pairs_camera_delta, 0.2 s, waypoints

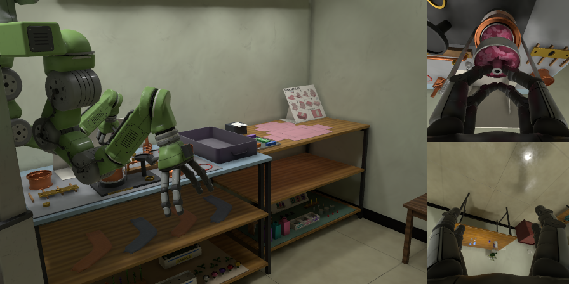R -59 143 952, 33 94 9, 47 -25 84, 126, tips 18 -74 147, 18 74 147, -18 74 147, -18 -74 147. L -500 16 1785, -23 80 56, -77 19 -60, 12, tips 19 12 146, 18 -16 146, -18 -5 145, -18 5 145. Base. Camera 1454, -4 -96 -26

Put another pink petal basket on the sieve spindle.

R: thumb thumb_x=+0 thumb_y=+0 thumb_z=+0 index index_x=+0 index_y=+0 index_z=+0 middle middle_x=+0 middle_y=+0 middle_z=+0 ring ring_x=+0 ring_y=+0 ring_z=+0 | L: position x=+1 y=+3 z=+3 rotation rx=+0.4 ry=-0.3 rz=+1.0 grip=-12 thumb thumb_x=+0 thumb_y=-11 thumb_z=-5 index index_x=+0 index_y=+16 index_z=-6 middle middle_x=+0 middle_y=+13 middle_z=-7 ring ring_x=+0 ring_y=-13 ring_z=-7 | base forward=+0 left=+0 turn_left=+0.0
